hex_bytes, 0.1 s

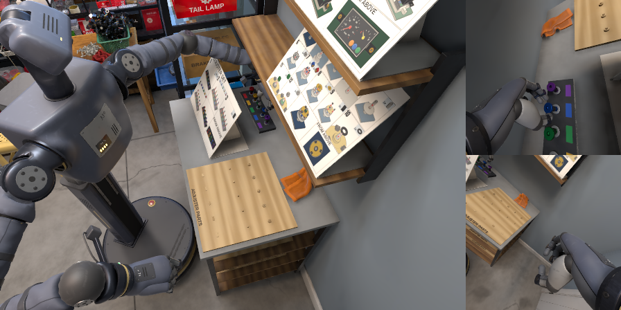R -177 730 164, 0 100 1, 93 0 38, 11, tips 17 28 107, 17 66 108, 6 43 74, -10 40 66, -21 39 60. L 144 991 1011, -10 99 9, -75 -13 65, 30, tips 15 -25 125, 24 -69 125, 6 -70 125, -10 -40 66, -22 -39 60. Base. Camera 1082, -1 81 58, 100 1 0

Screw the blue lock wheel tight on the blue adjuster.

800800800800800800E0F8008008008008008008008008008008008008008008007FB80480281483E65FB18800800800800800800800800800800800800800800800800800800
